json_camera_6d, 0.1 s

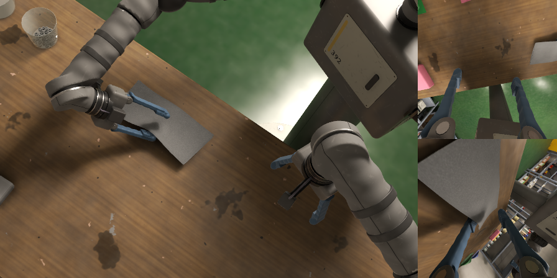R -136 -38 1298, 74 27 62, 52 -81 -27, 55. L 186 107 1059, -11 35 93, -55 -80 24, 124. Camera 1261, 11 -35 -93
{"right": {"position": [-0.136, -0.038, 1.298], "rotation": [-0.427, -0.523, 0.738, 0.524, -0.808, -0.269], "gripper": 0.055}, "left": {"position": [0.186, 0.107, 1.059], "rotation": [-0.830, 0.484, -0.278, -0.547, -0.803, 0.237], "gripper": 0.124}}

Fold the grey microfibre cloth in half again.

{"right": {"position": [-0.147, -0.024, 1.291], "rotation": [-0.494, -0.481, 0.724, 0.555, -0.816, -0.163], "gripper": 0.055}, "left": {"position": [0.186, 0.107, 1.059], "rotation": [-0.830, 0.483, -0.278, -0.547, -0.803, 0.237], "gripper": 0.124}}
